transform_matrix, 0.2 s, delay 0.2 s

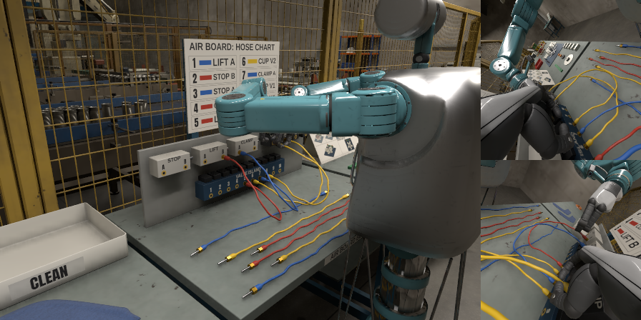R 536 -95 178, 2 0 -100, 1 100 0, 0, tips 18 36 106, 19 54 108, 7 44 74. L 501 35 236, 21 0 -98, 0 100 0, 8, tips 18 -31 106, 18 -63 108, 6 -44 74. Base. Camera -265 934 541, 68 -67 -30, -70 -71 0
right matrix: -1.000 0.006 0.020 0.536 0.006 1.000 0.003 -0.095 -0.020 0.003 -1.000 0.178; gripper: 0.000; thumb: 0.018 0.036 0.106; index: 0.019 0.054 0.108; middle: 0.007 0.044 0.074
left matrix: -0.978 0.005 0.209 0.501 0.005 1.000 0.001 0.035 -0.209 0.002 -0.978 0.236; gripper: 0.008; thumb: 0.018 -0.031 0.106; index: 0.018 -0.063 0.108; middle: 0.006 -0.044 0.074
base: 0.000 0.000 0.000

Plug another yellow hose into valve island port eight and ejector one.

right matrix: -1.000 0.006 0.020 0.541 0.006 1.000 0.002 -0.095 -0.020 0.002 -1.000 0.177; thumb: 0.018 0.044 0.102; index: 0.021 0.044 0.103; middle: 0.007 0.043 0.073
left matrix: -0.978 0.005 0.209 0.502 0.005 1.000 0.001 0.035 -0.209 0.002 -0.978 0.235; index: 0.018 -0.063 0.107; middle: 0.006 -0.044 0.075
